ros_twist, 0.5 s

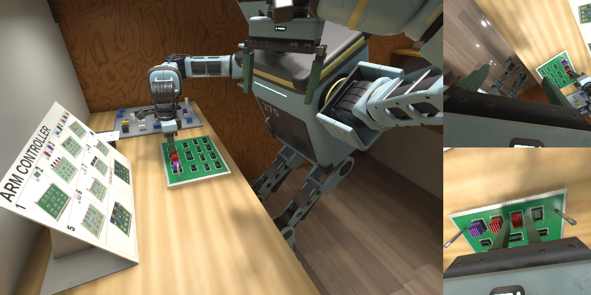R 493 -132 860, 0 -1 -100, -13 -99 1, 31. L 354 241 1160, 0 0 -100, 52 -86 0, 110. Base. Camera 630 556 1293, -38 -75 -54, -89 45 0

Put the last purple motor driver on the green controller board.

right_twist: {linear: {x: -0.038, y: -0.117, z: 0.104}, angular: {x: 0.00, y: 0.02, z: -0.56}}
right_gripper: {position: 0.031}
left_twist: {linear: {x: 0.000, y: 0.000, z: 0.000}, angular: {x: 0.00, y: 0.00, z: 0.00}}
left_gripper: {position: 0.110}
cmd_vel: {linear: {x: 0.000, y: 0.000}, angular: {z: 0.000}}
